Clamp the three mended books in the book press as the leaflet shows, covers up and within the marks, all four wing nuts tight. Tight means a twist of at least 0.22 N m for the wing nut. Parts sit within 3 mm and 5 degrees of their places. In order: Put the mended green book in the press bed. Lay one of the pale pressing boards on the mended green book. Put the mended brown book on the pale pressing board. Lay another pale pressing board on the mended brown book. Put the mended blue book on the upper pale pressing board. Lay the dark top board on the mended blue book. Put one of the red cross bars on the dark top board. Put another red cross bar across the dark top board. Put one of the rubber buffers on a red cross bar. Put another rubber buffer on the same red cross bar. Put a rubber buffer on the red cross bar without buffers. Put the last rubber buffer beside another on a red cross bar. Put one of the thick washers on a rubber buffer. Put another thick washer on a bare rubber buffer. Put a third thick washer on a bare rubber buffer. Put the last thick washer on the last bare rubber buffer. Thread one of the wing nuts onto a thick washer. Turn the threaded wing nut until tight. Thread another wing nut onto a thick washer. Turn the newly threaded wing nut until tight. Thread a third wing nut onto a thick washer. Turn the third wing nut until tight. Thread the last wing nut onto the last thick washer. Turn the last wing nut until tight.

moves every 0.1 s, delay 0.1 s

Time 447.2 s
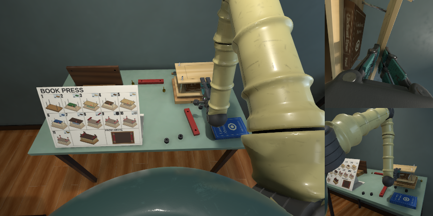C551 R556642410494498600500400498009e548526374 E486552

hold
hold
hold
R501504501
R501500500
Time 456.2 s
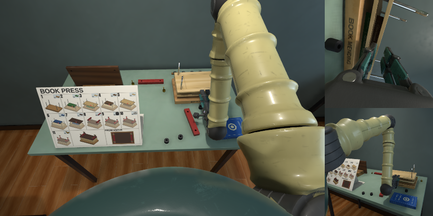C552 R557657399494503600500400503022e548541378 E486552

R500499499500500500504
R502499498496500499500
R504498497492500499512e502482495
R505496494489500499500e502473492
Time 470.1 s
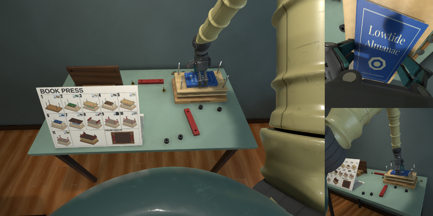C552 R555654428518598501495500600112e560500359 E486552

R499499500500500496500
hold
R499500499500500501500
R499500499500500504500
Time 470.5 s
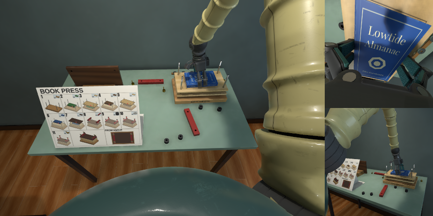C552 R555654428523597502494500600112e554500359 E486552

R500499499500500506500
R500498500499500508500
R500498500499500510500
R500498500500500511500
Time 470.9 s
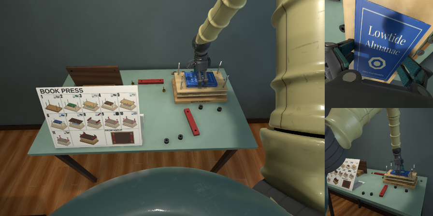C552 R555654428515599501494500600112e564500358 E486552

R500499500500500512500
R499499500499500513500
R499499499499500513500
R500500499499500512500
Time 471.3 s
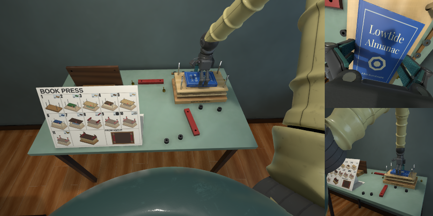C552 R555653428498600500494500600112e583503357 E486552

R500500499500500511500
R499500499500500509500
R499500499499500508500
R500500500499500506500
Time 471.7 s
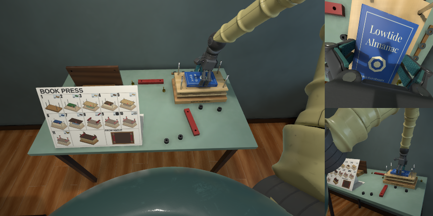C552 R555653428483599499494500600112e599508354 E486552

hold
R500499500500500500500
R499499500500500497500
R498498499501500493500
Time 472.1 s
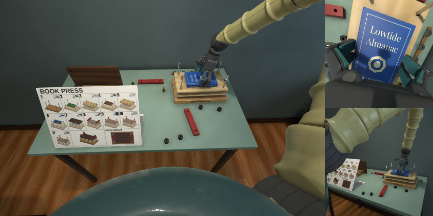C552 R555654428479598499494500600112e603511353 E486552

R499498499501500490500
R499498499501500489500
R500498499501500489500
R500498499500500491500
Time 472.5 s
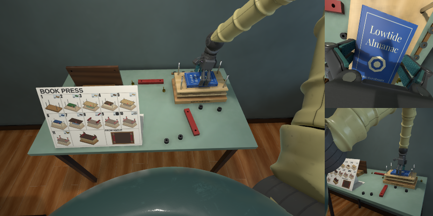C552 R555653428491600500494500600112e591505355 E486552

R500499499500500494500
R500499499500500496500
hold
hold
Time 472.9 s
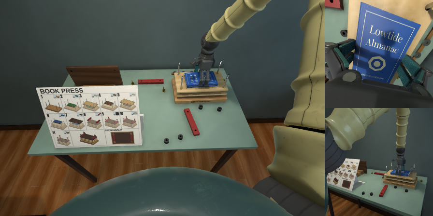C552 R555653428500600501494499600112e581502356 E486552

hold
R499500500500500498500
R499500500500500497500
R499500500500500495500
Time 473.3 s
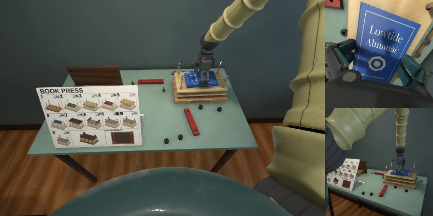C552 R555653428501600501494499600112e579501357 E486552

R499500500500500492500
R499499500500500491500
R499500499500500492500
R499500499500500494500
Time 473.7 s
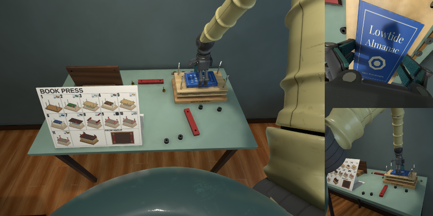C552 R555653428510599501494500600112e569500358 E486552

R499499500500500496500
hold
R500499501500500500500
R500499500500500503500
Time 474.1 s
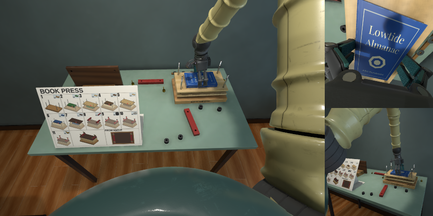C552 R555653428516599501494500600112e562499358 E486552

R500499500500499506500
R500499499500500508500
R500500499500500509500
R500500499499500509500
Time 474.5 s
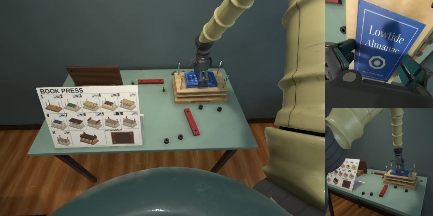C552 R555653428509600501494500600112e570500358 E486552

R500499500499500510500
R500499500499500510500
R500500500500500510500
R500500500500500508500
